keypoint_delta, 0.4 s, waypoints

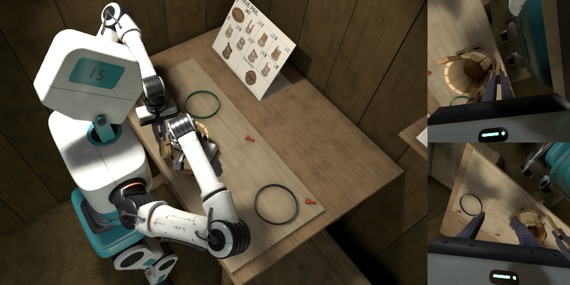R -19 1024 591, 23 97 10, -85 15 50, 80. L -190 1105 758, -2 100 -5, -93 -4 -37, 11. Base. Camera 1299, 0 83 56, 100 0 0

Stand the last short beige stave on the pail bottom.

R501500501500500499500501499 L521530510513502514494500506 B500500500
